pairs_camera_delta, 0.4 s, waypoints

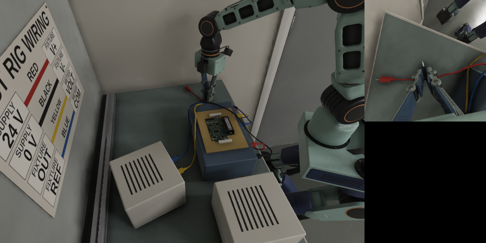R 102 -105 894, 3 71 70, 71 48 -52, 11. Base. Camera 1447, -4 -70 -71

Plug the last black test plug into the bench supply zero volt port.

position x=+58 y=-23 z=-89 rotation rx=+1.9 ry=-17.2 rz=-19.8 grip=-11 | base forward=+0 left=+0 turn_left=+0.0
